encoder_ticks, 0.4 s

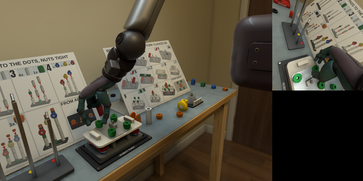R joints 17 64 33 111 7 -17 -56, 494 162 85, -1 0 -100, 75 66 0, 29, tips 15 25 124, 24 69 125, 7 69 125, -10 40 66, -21 39 60. Torso joints 877. Base. Camera 54 396 329, 71 -63 -31, -68 -73 -6
2242,2776,2421,3315,2123,1850,1411,29,15,25,124,24,69,125,7,69,125,-10,40,66,-21,39,60,877,0,0,2048

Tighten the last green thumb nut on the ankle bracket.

2358,2931,2602,3056,1802,2490,999,29,15,25,124,24,69,125,6,69,125,-10,41,66,-21,39,60,877,0,0,2048
